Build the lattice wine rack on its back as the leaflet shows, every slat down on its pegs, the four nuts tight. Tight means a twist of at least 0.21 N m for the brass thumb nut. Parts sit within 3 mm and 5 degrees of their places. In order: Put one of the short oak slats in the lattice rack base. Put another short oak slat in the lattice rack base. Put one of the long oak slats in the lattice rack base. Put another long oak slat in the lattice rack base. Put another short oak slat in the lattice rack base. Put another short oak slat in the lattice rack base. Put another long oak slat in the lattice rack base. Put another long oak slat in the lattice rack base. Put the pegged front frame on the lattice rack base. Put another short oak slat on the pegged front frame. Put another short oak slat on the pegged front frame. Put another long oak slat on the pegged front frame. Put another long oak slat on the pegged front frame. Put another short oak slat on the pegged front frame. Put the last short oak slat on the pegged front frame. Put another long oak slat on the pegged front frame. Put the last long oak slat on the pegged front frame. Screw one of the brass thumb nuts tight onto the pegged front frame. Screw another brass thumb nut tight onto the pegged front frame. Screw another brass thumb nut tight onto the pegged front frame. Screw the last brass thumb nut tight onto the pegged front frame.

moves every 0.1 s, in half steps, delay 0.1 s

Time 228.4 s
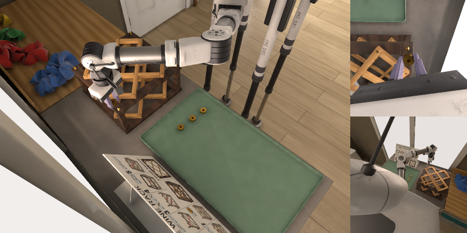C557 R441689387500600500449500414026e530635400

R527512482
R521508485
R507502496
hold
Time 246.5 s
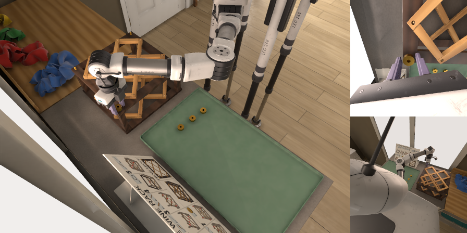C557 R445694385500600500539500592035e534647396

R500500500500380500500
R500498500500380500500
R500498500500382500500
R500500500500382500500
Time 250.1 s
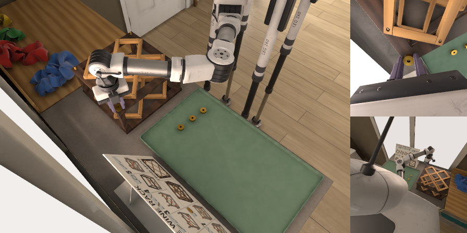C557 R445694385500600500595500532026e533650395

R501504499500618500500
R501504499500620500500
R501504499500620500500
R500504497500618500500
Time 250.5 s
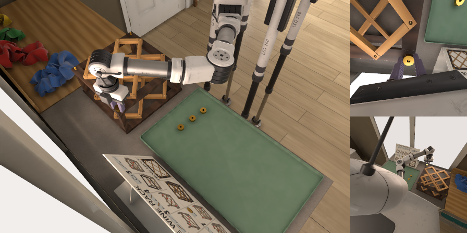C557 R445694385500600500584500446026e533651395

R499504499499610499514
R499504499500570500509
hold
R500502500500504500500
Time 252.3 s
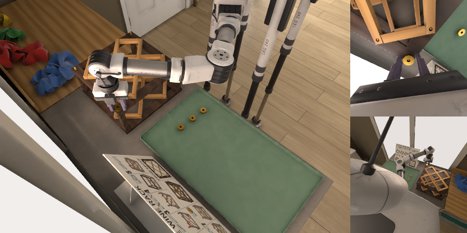C557 R445694385500600500599500516035e533651395

R500500500500380500500
R500498500500382500500
R500498500500382500500
R500500500500382500500
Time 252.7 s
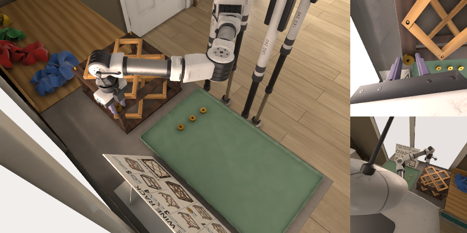C557 R445694385500600500549500587035e534649395

R500500500500380500500
R500500500499380501500
R500500500499382501500
R500500500500382500500
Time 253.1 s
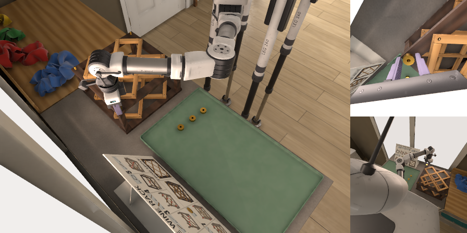C557 R445694385500600500463500593035e534646396

R500498500500382500500
R499498499500382500500
R499500499500380500500e500494503
R497500500500380500500
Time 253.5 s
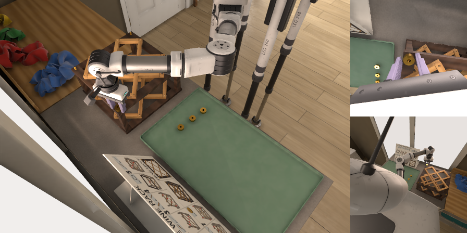C557 R445694384500600500404500529035e534643396

R500500500500382500500
R500500500500382500500
R500500500500380500500
R500500500500388500465
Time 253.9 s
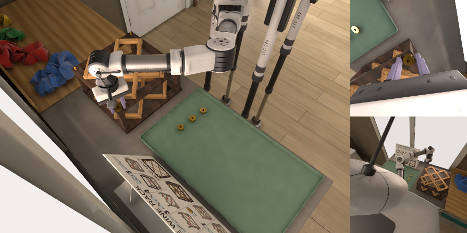C557 R445694384500600500418500443035e534640397

R501500499500432500500
R501500499500476500500
hold
hold
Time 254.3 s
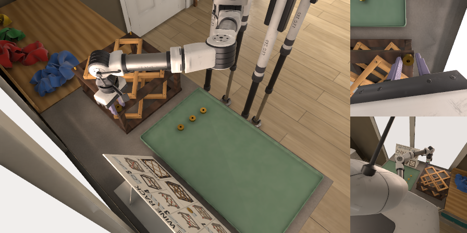C557 R445694384500600500449500414031e534638398

hold
R500500500500508500500
R500500500500546500500
R500502500500588500500
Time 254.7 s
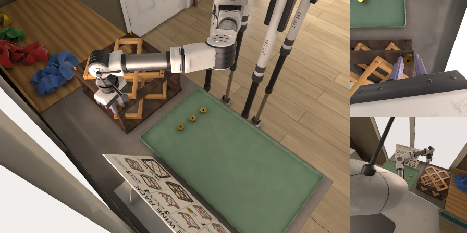C557 R445694384500600500443500418027e534638398

R500502500500608500500
R500502500500610500500
R500502500500610500500
R500502500500612500500
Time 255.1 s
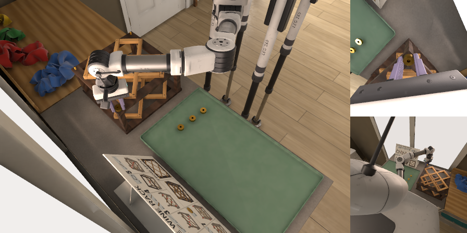C557 R445694384500600500401500483027e534641397

R500502500500612500500
R501502501500610500500
R501502501500610500500
R501502501500612500500
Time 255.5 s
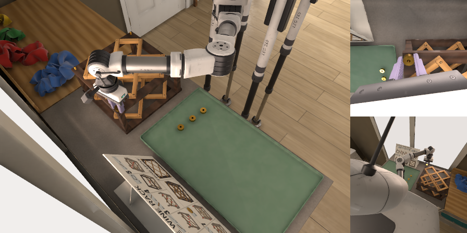C557 R444694384500600500421500562027e534644396

R501502501500612500500
R503502500501610499500
R503502500501610499500e500516497
R503502500500610500500
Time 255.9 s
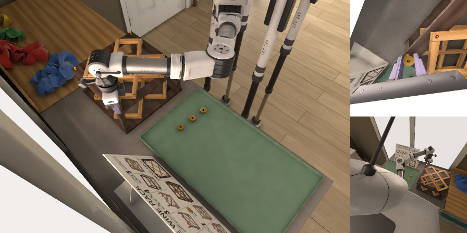C557 R444694385500600500493500600027e534646396

R503502500500612500500
R503502500500612500500
R501502499500610500500
R501502499500610500500
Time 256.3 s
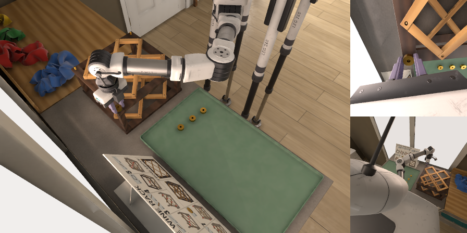C557 R445694385500600500570500572027e534649395

R501502499499612499500
R500502500499614499500
R500502500500612500500
R500502500500604500500
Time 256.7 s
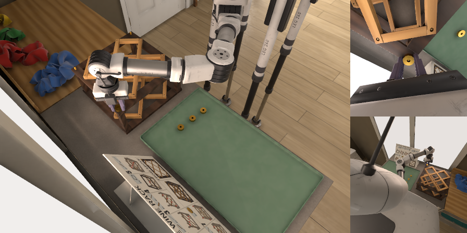C557 R445694385500600500600500496026e533650395

R500502500500566500500
hold
R500502500500506500500
hold
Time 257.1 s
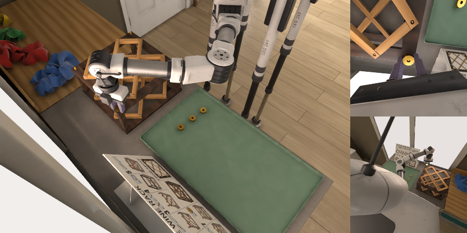C557 R445694385500600500591500459027e533651395

hold
R500500500500530500500
R500500500500560500500
R500500500500570500500
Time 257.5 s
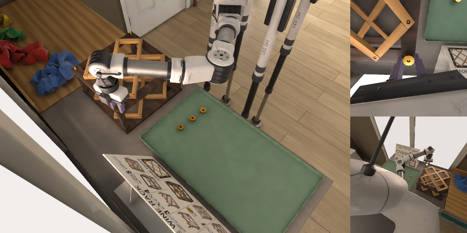C557 R445694385500600500584500446027e533651395

R500502500500570500500
R500502500500570500500
R500500500500564500500
R500500500500544500500
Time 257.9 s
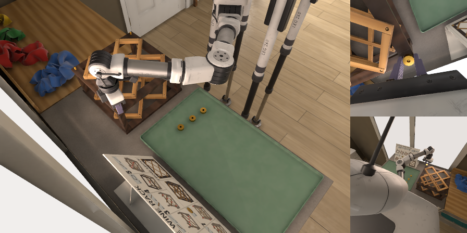C557 R445695385500600500547500412027e533652395

hold
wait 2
R500500500500502500515
R500500500500502500513
hold
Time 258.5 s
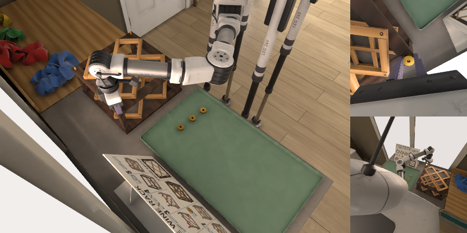C557 R445695385500600500536500407027e533652395

hold
hold
hold
R504482501500494500500e500498500
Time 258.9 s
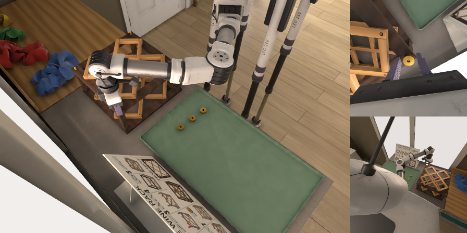C557 R445695385500600500535500406040e533652395

R511450503500484500500e504478501
R530440502500464500500e525448503
R555456502500438500500e557446500
R574482501500420500500
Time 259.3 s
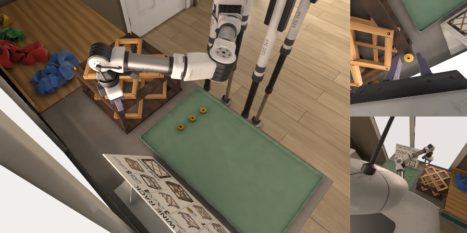C557 R448686385500600500548500412040e536646395

R581500499500414500500
R581512499501412499503
R578520499501412499500
R576528501501414499500
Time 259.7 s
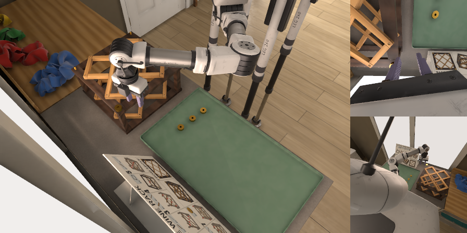C557 R465685385500600499590500457040e553642395

R575534499501414501500
R572538499500414500495
R569544502501414499500
R565548503501414499500
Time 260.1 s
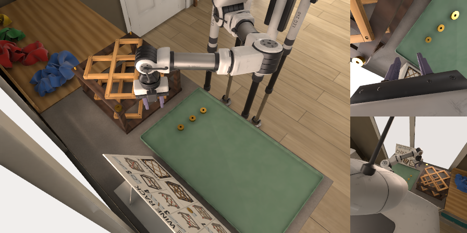C557 R481692385500600499598500521043e570642396

R561552502500412500505
R555558502500412500500
R549564502500414500500
R541570502500414500500
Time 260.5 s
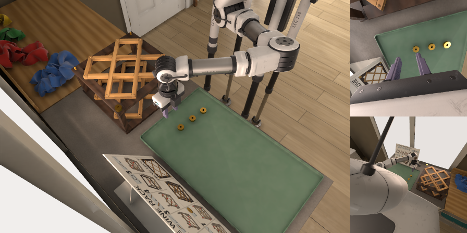C557 R494704385500600500564500577038e583644400

R533574502500414500500
R523570500500430500500
R511562500500458500500
R506544500500482500500
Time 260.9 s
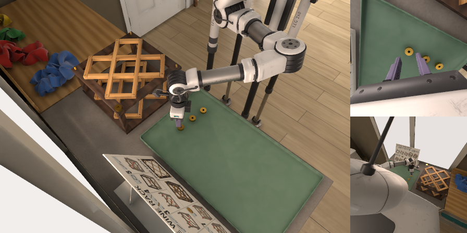C557 R502719385500600500509500600038e589648401

hold
R500502500
hold
hold
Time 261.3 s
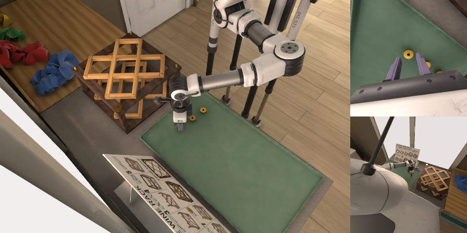C557 R502725385500600500501500600038e590650401

R497510500
R496520501
R497526503
R500526500
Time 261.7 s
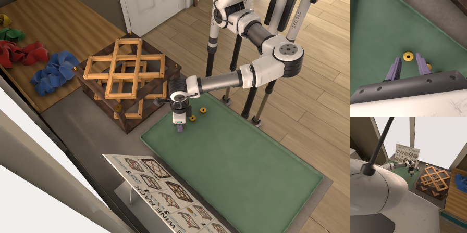C557 R502728386500600500501500600038e589651401

R500524500
R500520500
R500512500
hold
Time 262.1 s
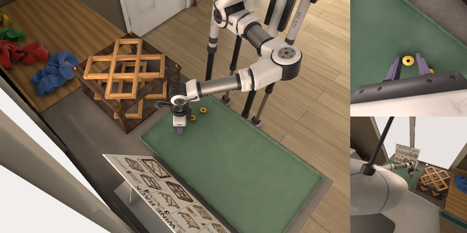C557 R502733386500600500501500600038e589654400

hold
R500498500500500500462
hold
R500500500
hold
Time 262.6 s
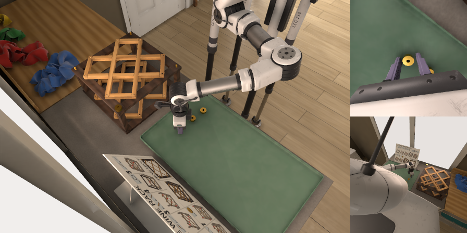C557 R502733386500600500501500600033e589654400

hold
hold
R500498500
R500490500
R500478500
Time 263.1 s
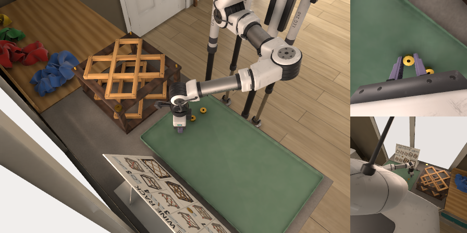C557 R502732386500600500501500600027e589654400

R501460501
R501446501
R501446501
R500456503
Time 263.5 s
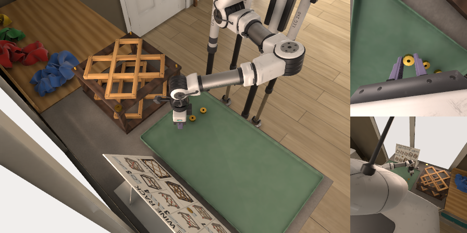C557 R502723386500600500501500600027e590650401

R499468501
R500480500
hold
hold
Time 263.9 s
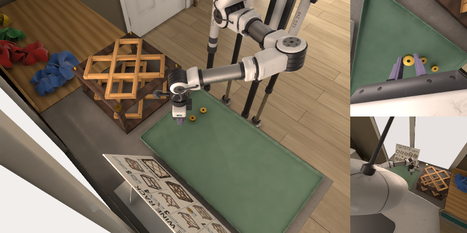C557 R502717386500600500501500600027e590646402

hold
hold
R499468510500478500500
R497438525500454500500
R495428541500438500500
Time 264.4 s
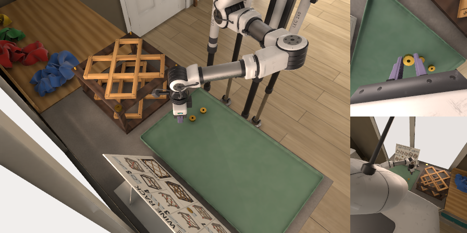C557 R502712388500600500490500599027e590644402

R495430555500426500500
R492436566500420500500e503470511
R491442573500418500500e500486506
R492446578501418501500e496496501
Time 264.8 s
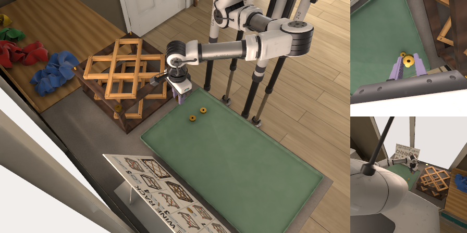C557 R500698400500600500439500579027e591634406

R494448582503420500500e493496499
R495454583503420500500e487490498
R494460585501418499500e482488496
R491468588500418500500e475486494
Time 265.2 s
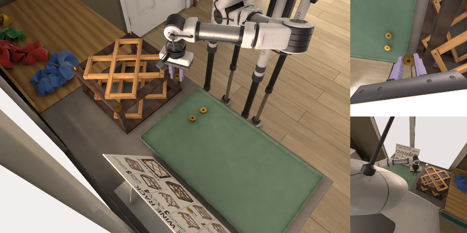C557 R499687418500600500404500529027e590632406

R491478588500420500500e468488490
R492492586503422500500e463496486
R494508576503428500500e466484494
R495526549500456500500e477482500
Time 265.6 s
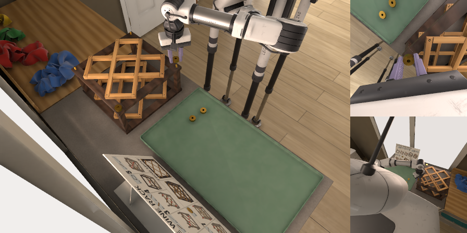C557 R498683437500600500404500471027e583629404

R498534524500484500500e487496498
R500524508
hold
hold
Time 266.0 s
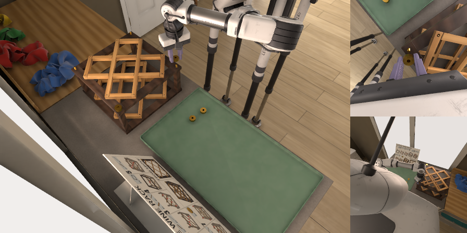C557 R498689442500600500409500458027e580628404

hold
R502508484
R503514472
R504510479
hold
